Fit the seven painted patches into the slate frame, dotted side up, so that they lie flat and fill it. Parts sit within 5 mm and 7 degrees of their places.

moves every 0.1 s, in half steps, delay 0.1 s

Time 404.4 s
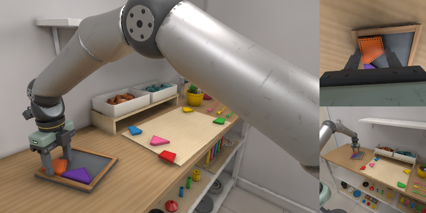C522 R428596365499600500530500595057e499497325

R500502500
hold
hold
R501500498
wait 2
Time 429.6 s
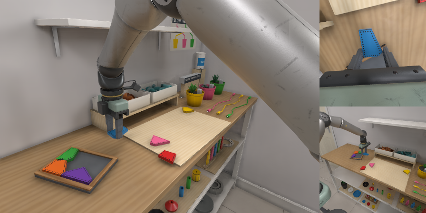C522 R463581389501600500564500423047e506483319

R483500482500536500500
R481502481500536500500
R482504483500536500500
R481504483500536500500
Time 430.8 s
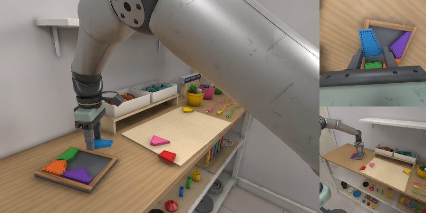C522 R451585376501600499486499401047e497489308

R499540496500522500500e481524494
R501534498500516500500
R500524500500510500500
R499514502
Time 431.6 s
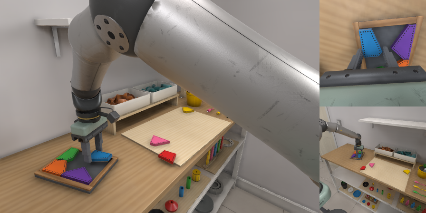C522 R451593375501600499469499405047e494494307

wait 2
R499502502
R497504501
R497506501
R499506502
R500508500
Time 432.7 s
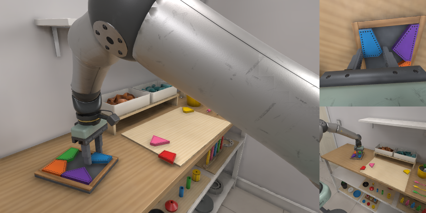C522 R450596375501600499469499405047e493496308

R500500500
hold
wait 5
R502500501
hold
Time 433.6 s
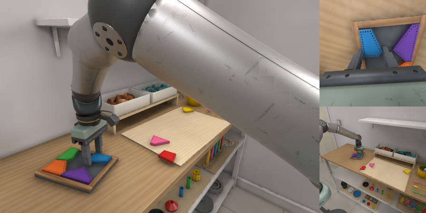C522 R450596375501600499470499405047e493496308

hold
R501502498
hold
R500500500
hold
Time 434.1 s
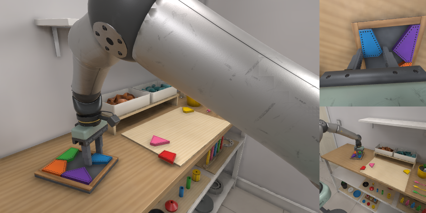C522 R451596375501600499470499405047e493496308

hold
R500500500500500500510
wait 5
R500498500
R500494500
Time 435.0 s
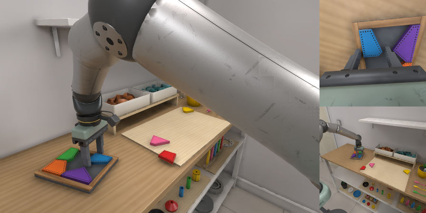C522 R451596375501600499470499405057e493496308

R498486499
R500476500
R506458500500502500500
R518446502
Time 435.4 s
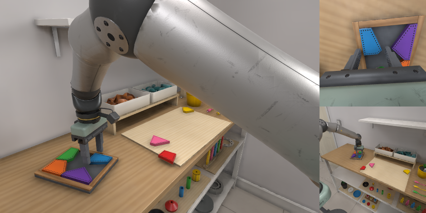C522 R451592375501600499469499405057e495492307

R545452505500506500500
R571466509500512500500
R586480514500514500500
R592492516500514500500
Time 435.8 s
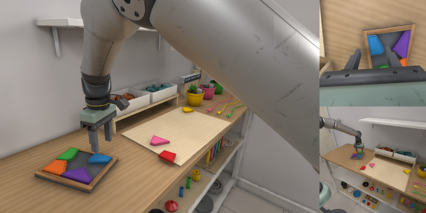C522 R462582377500600499463500407057e501483305

R591500518500514500500
R589502518500514500500
R590502516501514498500
R592500515499514497500
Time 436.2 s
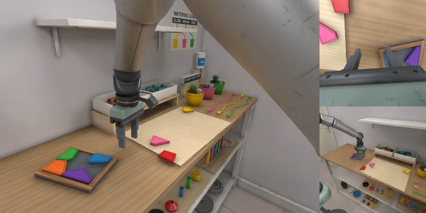C522 R483582381500600499453499412057e508476307

R592502515498514499500
R587506513500514500500
R573518508500512500500
R556528504501508498500
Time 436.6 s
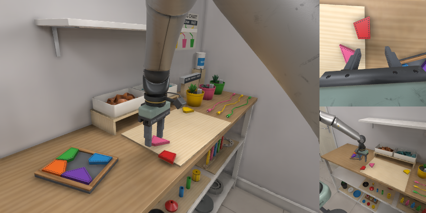C522 R502583384500600499444499417057e513473311

R537528502501506498500
R523522500500506500500
R513514500
hold
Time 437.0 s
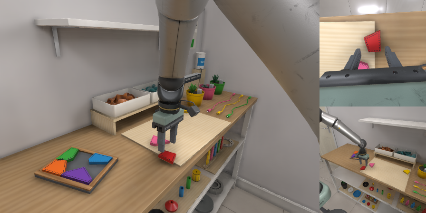C522 R510589384500600499440499420057e514473314

R500502500
hold
hold
hold
R500500500500500500506
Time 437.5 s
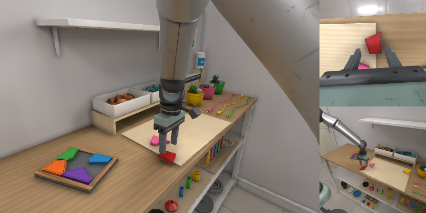C522 R510590384500600499440499420057e513474314

R500504500
R498510499
R499516497
R499520496
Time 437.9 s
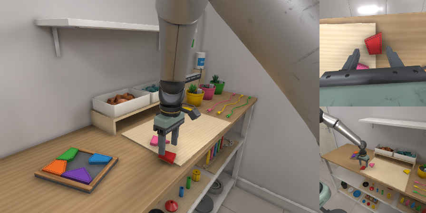C522 R510592384500600499440499420063e513474315

R501522496
R501520498e488514504
R498516499
R498510499
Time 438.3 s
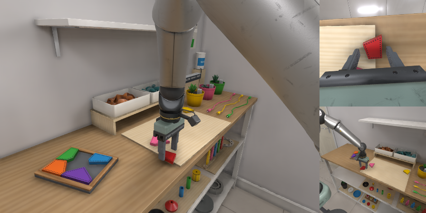C522 R510596383500600499440499420063e511477316

R500504500
R500502500
hold
hold
hold
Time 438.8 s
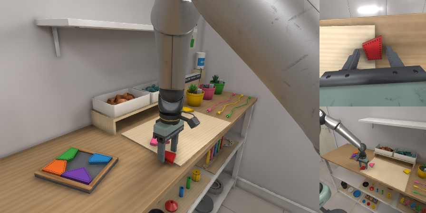C522 R510597383500600499440499420063e510477316

R498500499500502500497
R498502499
R500502500500500500497
R500500500500500500497
R500500500500500500497
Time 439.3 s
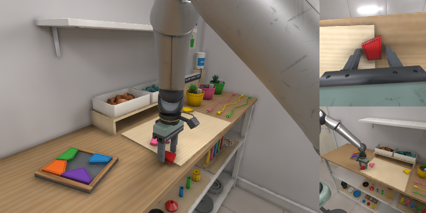C522 R510597383500600499440499420057e510477316

R500500500500500500497
R500500500500500500497
R500500500500500500497
R500500500500500500497
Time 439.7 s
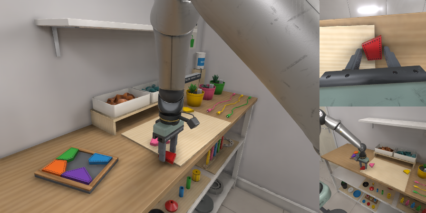C522 R510597383500600499440499420051e510477316

R500500500500500500497
R500500500500500500497
R500500500500500500497
R500500500500500500497
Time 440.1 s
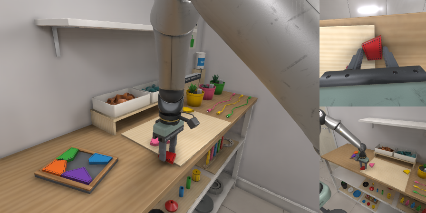C522 R510597383500600499440499420045e510477316

R500500500500500500497
R500500500500500500497
R500500500500500500497
hold
R500500500500500500497
R500498500
R500494500
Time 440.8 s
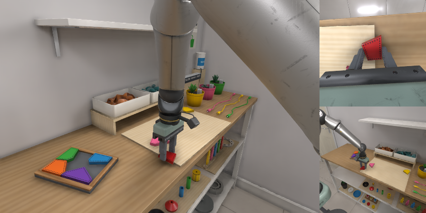C522 R510597383500600499440499420042e510477316

R500486500500498500500
R497468501500496500500
R494450500500490500500
R487456500500480500500
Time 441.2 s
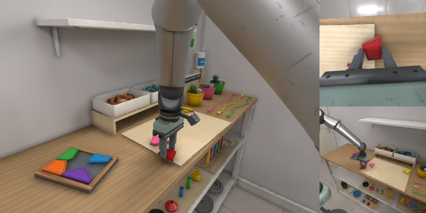C522 R509592383500600499442499419042e513474313

R481472500500470500500
R478484501500464500500
R479490499500462500500
R477490499500464500500
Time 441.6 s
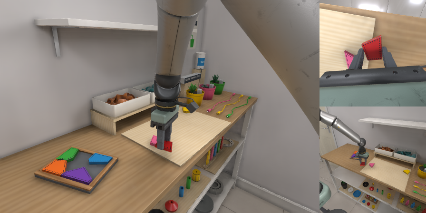C522 R505586383500600499463499407042e515472312

R479488499500464500500
R479488499500464500500
R479488499500466500500
R482492498500470500500
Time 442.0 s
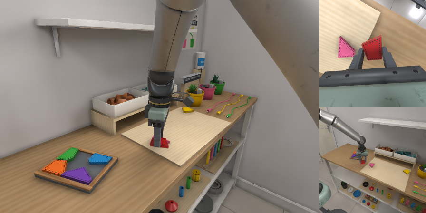C522 R501583383500600500490500401042e517470312

R487494500500476500500
R492496499500484500500
R496498499500492500500
hold
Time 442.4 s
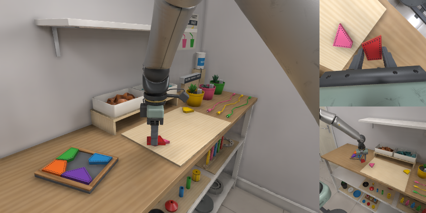C522 R498582383501600500506500400042e517470312

hold
R500500500500500500500
R498500499500498500500
R494500500500492500500
R490500499500486500500
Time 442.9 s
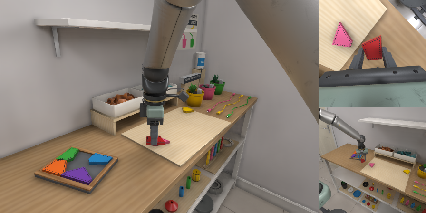C522 R498582383501600500508500400042e517470313

R484500499500480500500
R479498499500472500500
R475500500500468500500
R473500499500466500500
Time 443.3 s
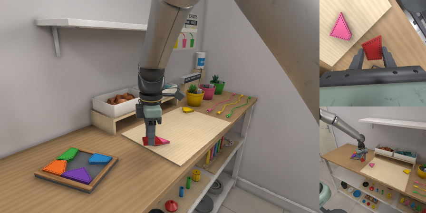C522 R494582383501600500526500403042e517470313

R473500499500464500500
R475500500500464500500
R475502498500464500500
R473502497500464500500
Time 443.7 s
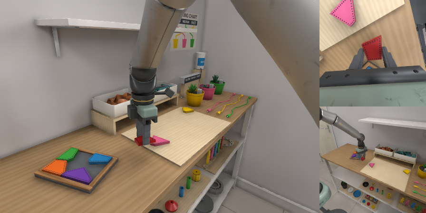C522 R488582383501600500551500414042e517471315

R473502497500464500500
R473502497500464500500
R475502498500464500500
R473500497500464500500
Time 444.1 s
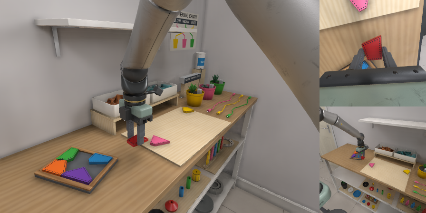C522 R482582382501600500573499432042e516472316

R473500497500464500500
R473500497500464500500
R475500500499464502500
R475502500500464500500
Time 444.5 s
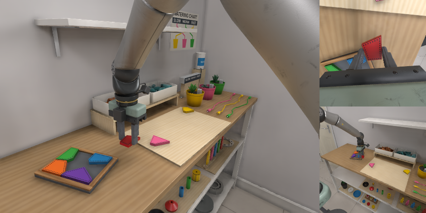C522 R476582382501600501588499452042e516473317

R475502500500464500500
R473502497500464500500
R473500499500464500500
R473502499500464500500
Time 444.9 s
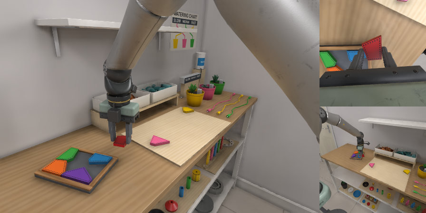C522 R470583382501600501598499482042e515475320

R473500499500464500500
R471500499500464500500
R470502500500464500500
R472502501500464500500
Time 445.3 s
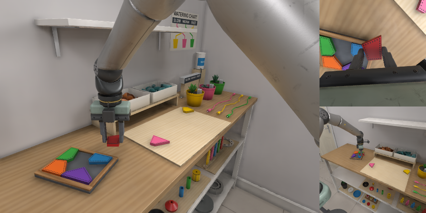C522 R464583381501600501600499507042e514477322

R473500497500464500500
R474500495499464502500
R473502497499464502500
R473502499500464500500
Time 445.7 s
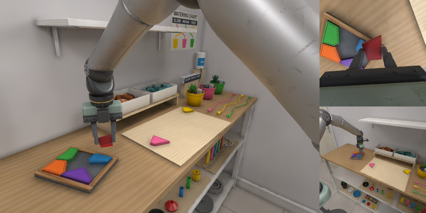C522 R457583381500600501592500538042e512480324

R471500499500464500500
R473500499500464500500
R475500498500464500500
R473500497500464500500
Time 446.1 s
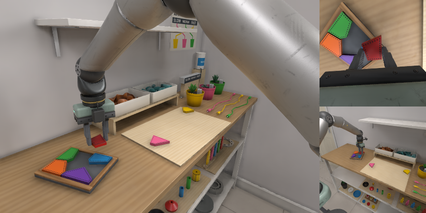C522 R451583381500600501578500563042e510483327

R475502498500464500500
R475506498500464500500
R473512497502464501500
R475520498502464501500
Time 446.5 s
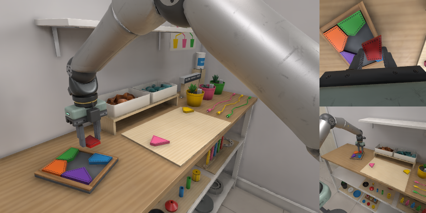C522 R446584380500600501560500580042e509485328

R482530498500468500500
R485532499500472500500
R490528499500478500500
R494520498499484502500
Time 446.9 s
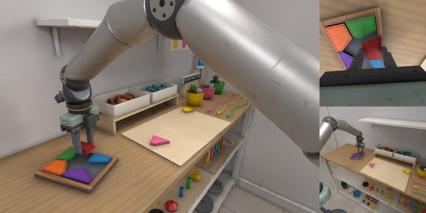C522 R441591379500600501536499593042e506491331

R498512499499490502500
R498504499500496500500
hold
hold
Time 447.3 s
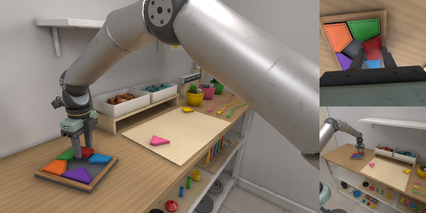C522 R441593379499600501530500595042e506492332

R500500500
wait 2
R500500500500500500497
hold
R502502501
R503504499
R501504498
R498506499
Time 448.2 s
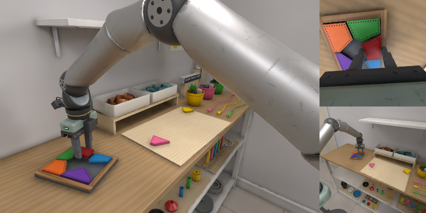C522 R441593379499600501530499595042e506492332

R500508500
R500508500
R500506500
R500506500
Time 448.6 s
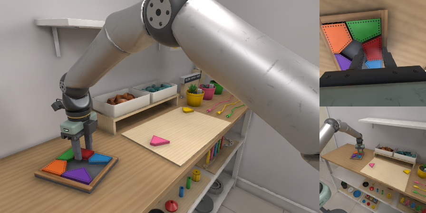C522 R441595379499600501530499595042e506493332

R500506500
R500506500
hold
R501500498
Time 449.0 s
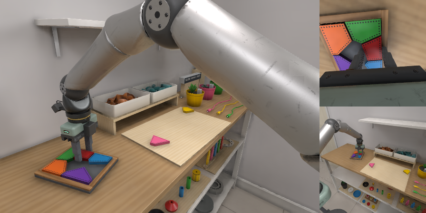C522 R441596379499600501530499595042e505493332

hold
hold
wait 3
R501500503500498500500
hold
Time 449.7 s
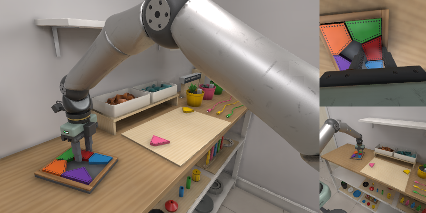C522 R441596379499600501530499595042e505493332

R501502503
hold
hold
hold
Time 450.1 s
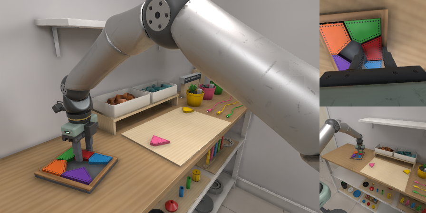C522 R441596379499600501529499596042e505493333

hold
R500500500500500500530
hold
hold
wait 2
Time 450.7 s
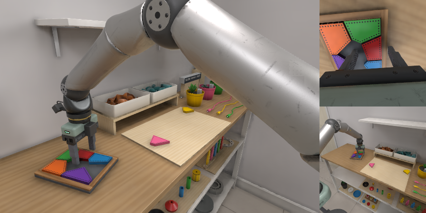C522 R441596379499600501529499596072e505493333

hold
R500498500
R501494498
R498484499
R500472500
R507456504
